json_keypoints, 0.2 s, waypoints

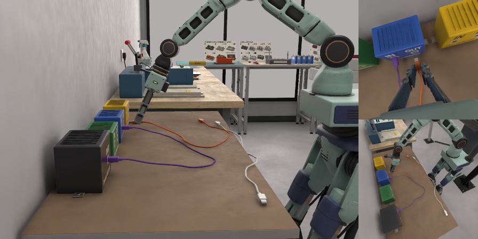R 704 -105 930, 42 0 -91, 1 -100 0, 16. Base. Camera 607 1280 1244, -4 -97 -23, -100 4 0
{"arm": {"points": [654.2, -104.5, 1038.8, 704.0, -86.7, 929.6, 704.3, -122.4, 929.8]}, "base": [0.0, 0.0, 0.000]}

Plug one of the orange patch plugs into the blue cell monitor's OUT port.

{"arm": {"points": [664.5, -103.9, 1037.8, 714.4, -93.9, 928.7, 714.6, -113.9, 928.7]}, "base": [-0.1, 0.0, 0.000]}
